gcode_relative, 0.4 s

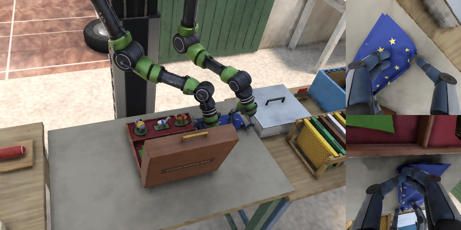R 445 218 16, -17 19 -97, -98 -11 16, 0, tips 0 -3 141, 12 6 144, -12 6 145. L 436 382 18, -4 -2 -100, 81 59 -5, 55, tips 0 36 145, 12 -36 146, -12 -36 146. Base. Camera 1184 -293 985, -65 28 -71, 32 94 9

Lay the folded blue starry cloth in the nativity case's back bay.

T2 G91 G1 X0.3 Y0.0 Z-1.2 A0.0 B0.0 C0.0 S15.7
T2 M100 (thumb) 0.0 -25.1 -7.4
T2 M100 (index) 0.0 18.9 -4.2
T2 M100 (middle) 0.0 20.6 -4.2
